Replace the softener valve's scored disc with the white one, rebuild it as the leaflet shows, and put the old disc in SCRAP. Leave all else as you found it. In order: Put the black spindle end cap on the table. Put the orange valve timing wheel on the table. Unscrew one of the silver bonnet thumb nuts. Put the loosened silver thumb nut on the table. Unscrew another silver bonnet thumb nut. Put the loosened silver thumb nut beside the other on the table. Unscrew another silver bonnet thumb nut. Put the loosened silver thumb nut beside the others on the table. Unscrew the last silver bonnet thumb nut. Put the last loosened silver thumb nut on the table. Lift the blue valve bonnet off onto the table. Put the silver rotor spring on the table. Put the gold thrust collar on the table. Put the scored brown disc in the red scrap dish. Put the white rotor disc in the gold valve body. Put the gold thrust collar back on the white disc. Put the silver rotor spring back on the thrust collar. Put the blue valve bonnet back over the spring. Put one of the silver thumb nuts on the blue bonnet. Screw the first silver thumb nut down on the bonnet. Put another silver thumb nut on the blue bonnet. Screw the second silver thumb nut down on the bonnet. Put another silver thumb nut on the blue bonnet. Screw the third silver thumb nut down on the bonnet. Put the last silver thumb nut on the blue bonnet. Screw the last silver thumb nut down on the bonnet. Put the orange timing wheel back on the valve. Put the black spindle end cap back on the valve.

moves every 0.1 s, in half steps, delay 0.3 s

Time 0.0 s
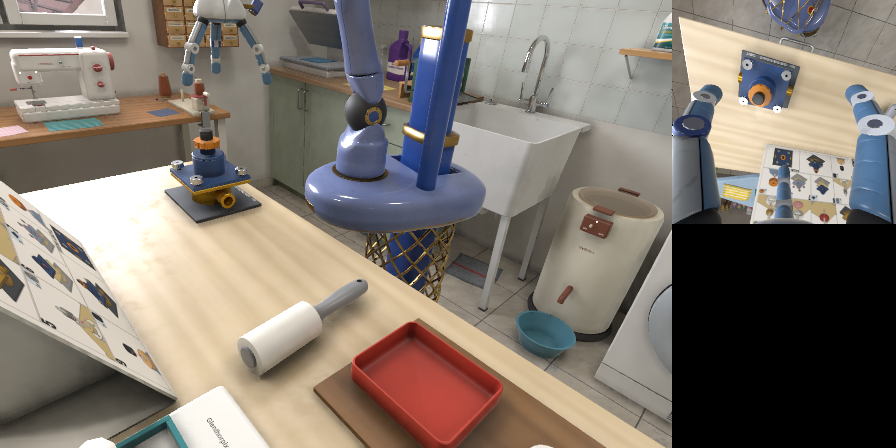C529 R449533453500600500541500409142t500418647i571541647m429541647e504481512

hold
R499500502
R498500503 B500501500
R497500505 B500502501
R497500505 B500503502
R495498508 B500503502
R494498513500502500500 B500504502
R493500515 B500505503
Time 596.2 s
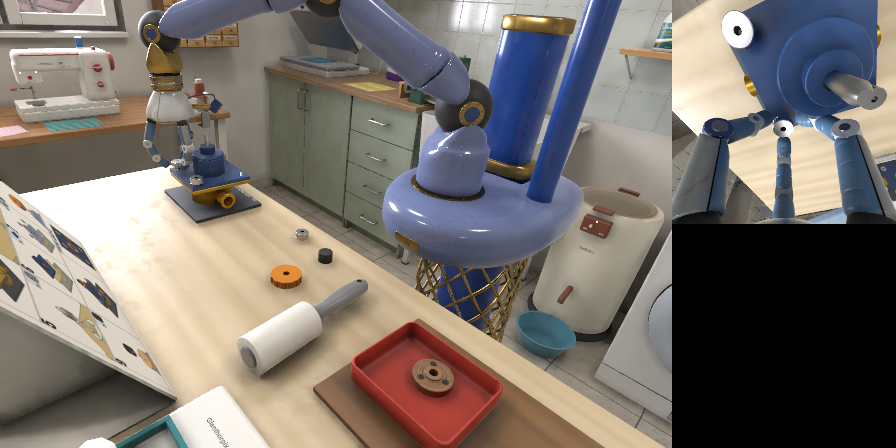C529 R419580461500600501480501402030t500477646i520512647m480512646e496495456

Rt500504500m504498500
Rt500501500i498499499m501499499
Rt500504498i493496496m506496497
R500500500t500508496i488493493m511493494
Rt500510495i486492492m514492493
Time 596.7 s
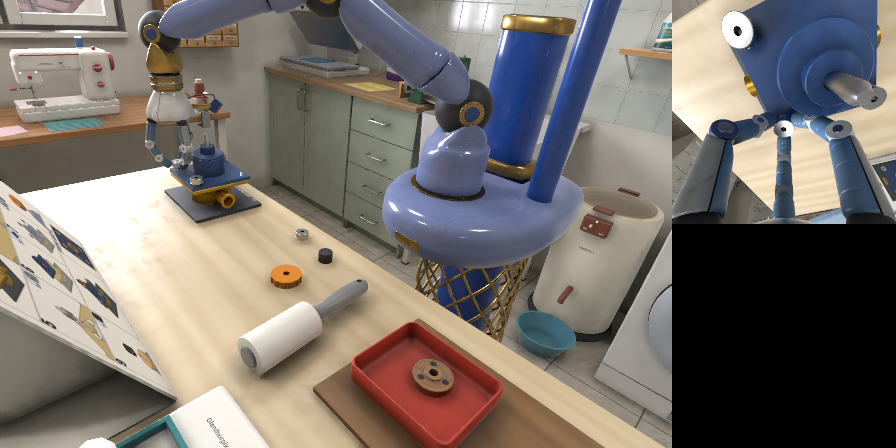C529 R419580461500600501480501402021t500481647i516509647m483509647e497495456

hold
R500498500500524500500m513493493
R500498500500568500500
R500500500500600500500
R500500500500612500500
R500500500500588500500
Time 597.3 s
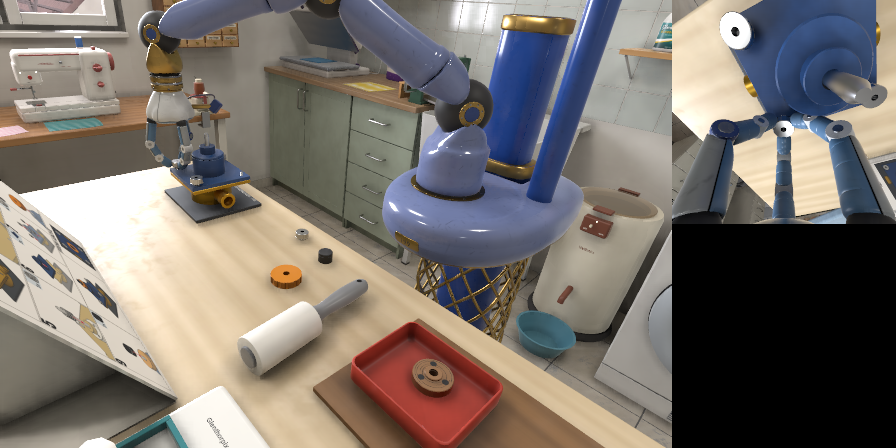C529 R418581461500600500467501406019t500482646i515508646m485509646e496495455

R500500500500544500500
hold
hold
hold
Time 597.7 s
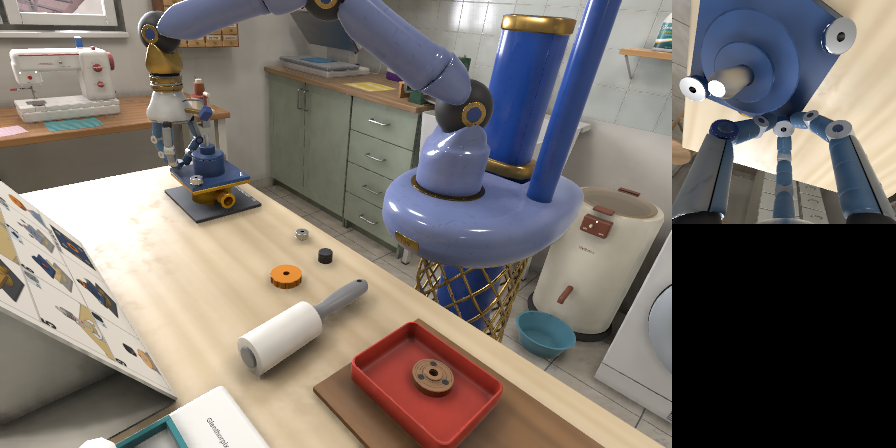C529 R418581461501600500415501448019t500482646i515508646m485509646e496496452

hold
Rt500505498i493496497m506496497
Rt500499500i499500500m501500500
Ri501500500m499500500
Rt500498500i501501500m499501500
Rt500498500i502501500m498501500
Rt500497500m498501500
Ri502501500m497501500
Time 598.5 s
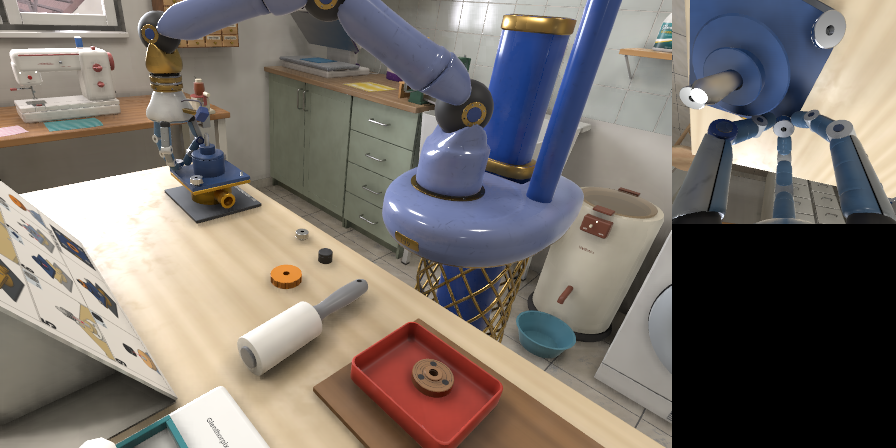C529 R418581461501600500414501449025t500479646i518509647m483511646e496496452

Ri503502500
Rt500499500m498501500
hold
R503500499500474500500t500499500
R503498499500430500500m499500500
R500498500500400500500
R499498502500390500500
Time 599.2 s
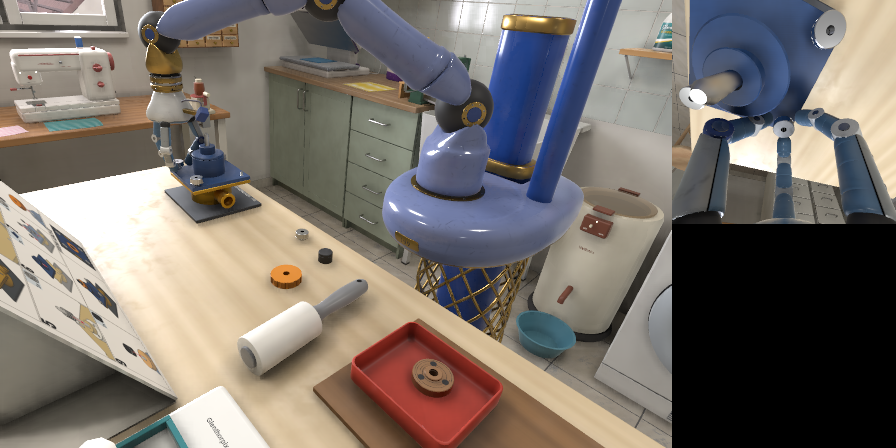C529 R419581461501600500418501443031t500477646i521511647m480512646e496496452

R499500502500414500500e501500510
R500500500500458500500
R501500498
hold
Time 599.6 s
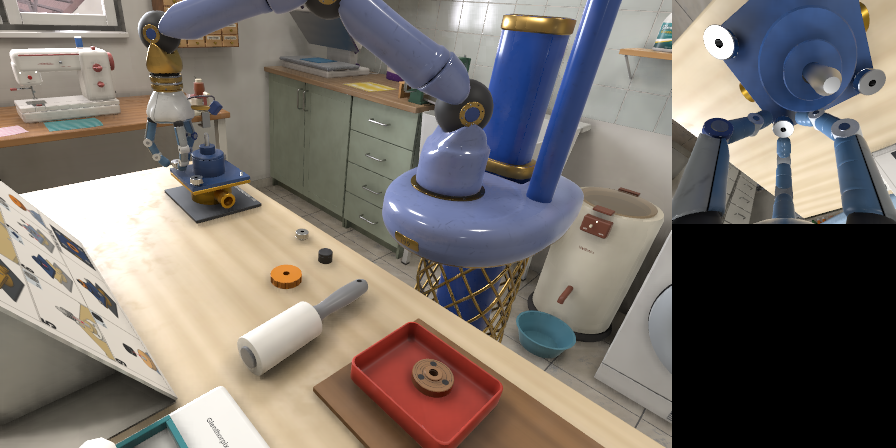C529 R419580461500600501475501403031t500476646i521511647m479512646e496495455

R500500500500500500500
R500500500
hold
Rt500504500i495498499m504498500
hold
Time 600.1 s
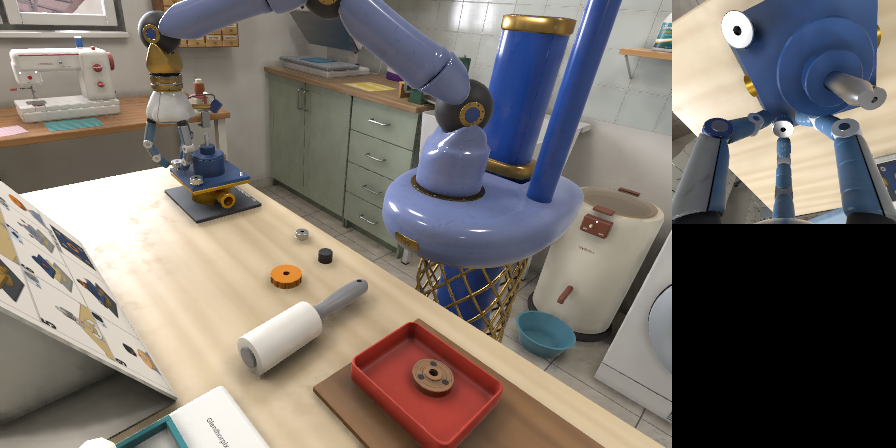C529 R419581461501600501480501402031t500476646i521511647m479512646e496495455

Rt500504500i495498500m504498500
Rt500504500i496498500m504498500
Rt500504500i496498500m501500500
Rt500499500i498499500
R500500500500526500500t500503498i495497497m506496497
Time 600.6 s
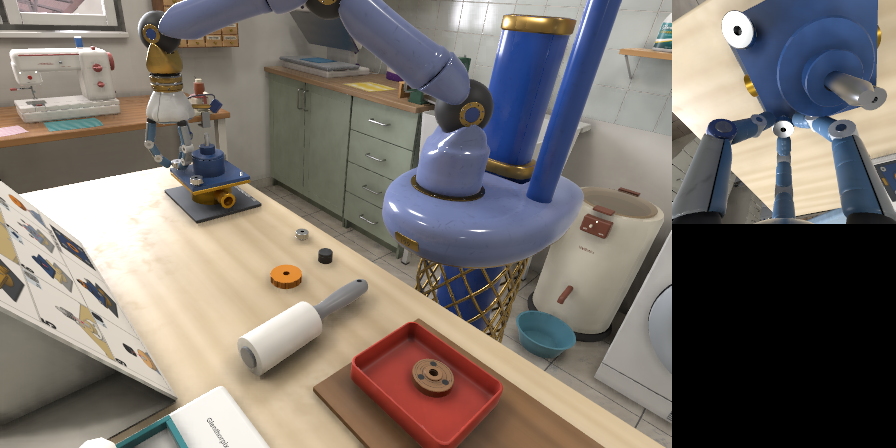C529 R419581461501600501480501402023t500480646i516510647m482510647e496495455

R500500500500570500500t500507497i491494495m511493495
R500502500500600500500t500508496i490495494m511493494
R500500500500610500500t500509496i488495494m512493494
R500500500500586500500t500509496i487495493m512492493
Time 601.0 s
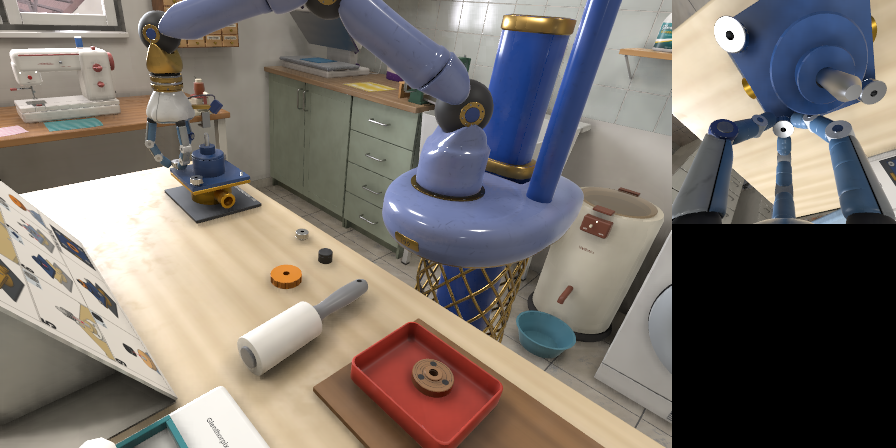C529 R419581461501600500457501409020t500482646i515508646m484510647e496495454

R502500501500544500500t500509496i486494493m513491493
hold
Rt500506498i490497496m509494496
Rt500507497i489496495m510493495
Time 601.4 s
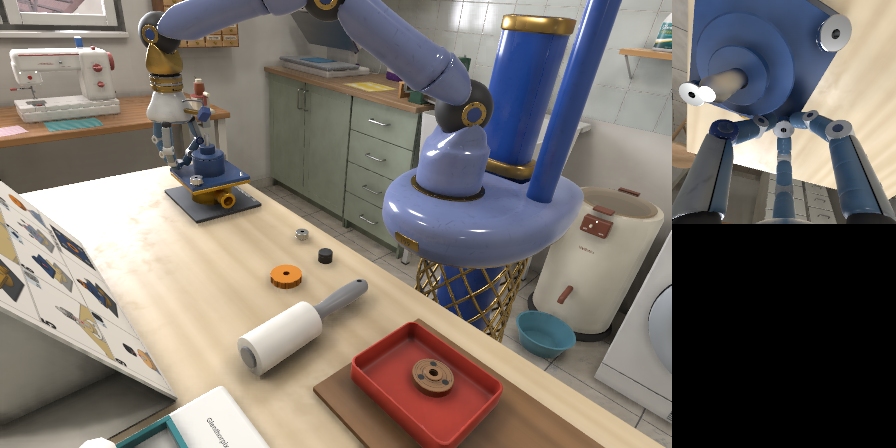C529 R418581461501600500414500449019t500483646i515508646m484509646e496496451

Rt500508497i487495494m512492494
R500500500t500506497i489495495m511493494
Rt500503499i494498498m506496498
Rt500499500i500500501m500500501
Ri501501500m499501500
Rt500499500i501501500m499501500
Rt500498500i502501499m498501499
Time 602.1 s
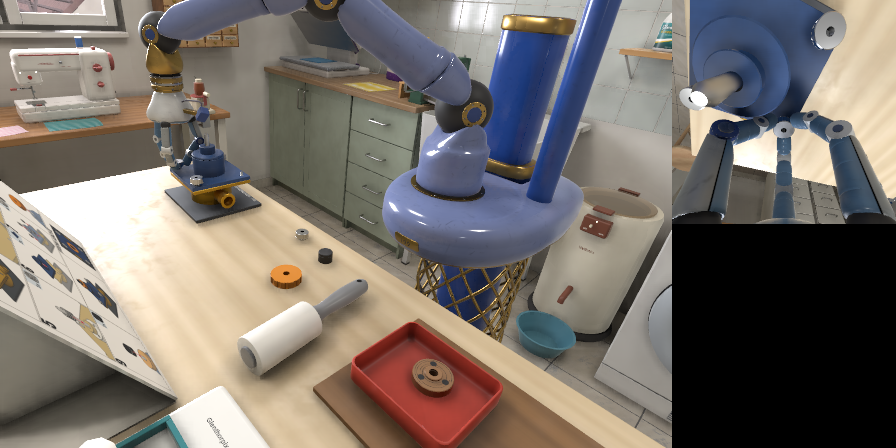C529 R419581461501600500414501449023t500481646i517509647m482510647e496496451

Rt500497500
Rt500494500i505503500m496502500
Rm496502500
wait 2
R500500500500474500500i501501500
